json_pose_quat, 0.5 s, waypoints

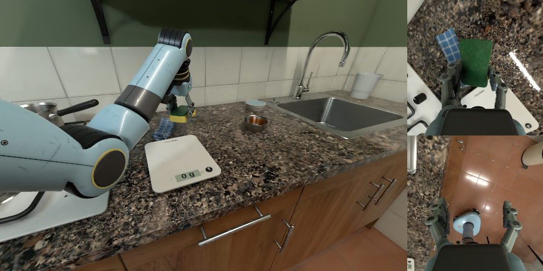R 672 -390 157, 12 -13 -98, -39 -92 7, 104. L 620 333 83, 34 20 -92, 7 -98 -19, 52. Head 24 29. Camera 155 37 289, 80 36 -48, 41 -91 0
{"right": {"position": [0.672, -0.390, 0.157], "rotation": [0.051, 0.977, -0.195, 0.070], "gripper": 0.104}, "left": {"position": [0.620, 0.333, 0.083], "rotation": [0.101, -0.979, -0.016, -0.177], "gripper": 0.052}, "head": [0.422, 0.501]}

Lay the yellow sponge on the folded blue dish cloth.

{"right": {"position": [0.672, -0.391, 0.156], "rotation": [0.052, 0.977, -0.194, 0.067]}, "left": {"position": [0.613, 0.412, 0.040], "rotation": [0.135, -0.958, -0.201, -0.155]}}
